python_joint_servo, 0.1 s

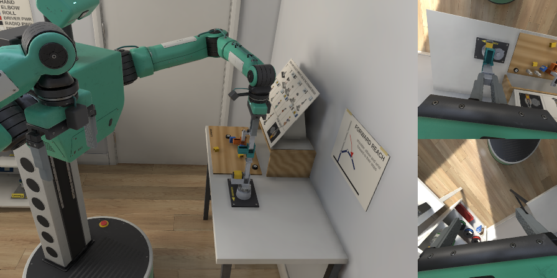R joints 134 69 -93 116 -58 116 -126, 400 -360 524, 1 -1 -100, 0 100 -1, 110. L joints 106 48 -101 97 100 -89 74, 609 272 314, 1 0 -100, -44 90 0, 15. Torso joints 589. Base. Camera 822 -742 903, -30 79 -53, 92 39 6
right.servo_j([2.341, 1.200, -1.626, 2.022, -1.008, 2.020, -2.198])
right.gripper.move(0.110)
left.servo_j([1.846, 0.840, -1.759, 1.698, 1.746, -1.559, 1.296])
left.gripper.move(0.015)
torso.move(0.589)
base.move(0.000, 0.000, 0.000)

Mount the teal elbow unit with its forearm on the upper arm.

left.servo_j([1.839, 0.839, -1.759, 1.697, 1.744, -1.554, 1.295])
left.gripper.move(0.000)
